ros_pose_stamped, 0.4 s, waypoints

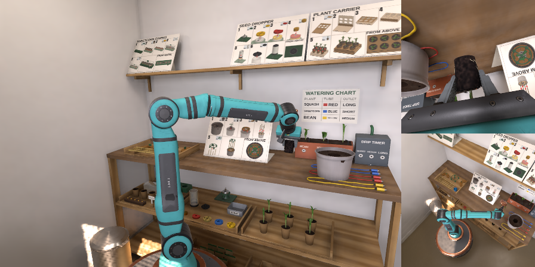R 534 -415 148, 62 2 -79, 2 100 4, 48. Base. Camera -769 -604 501, 86 46 -22, 47 -88 -5
pose: {position: {x: 0.5338, y: -0.4152, z: 0.1483}, orientation: {x: 0.016, y: 0.945, z: 0.016, w: 0.327}}
gripper: {position: 0.0478}
base: {forward: 0.0000, left: 0.0000, turn_left: 0.000}

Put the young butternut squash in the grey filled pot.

pose: {position: {x: 0.5262, y: -0.4500, z: 0.1692}, orientation: {x: -0.049, y: 0.897, z: 0.040, w: 0.437}}
gripper: {position: 0.0409}
base: {forward: 0.0000, left: 0.0002, turn_left: 0.000}
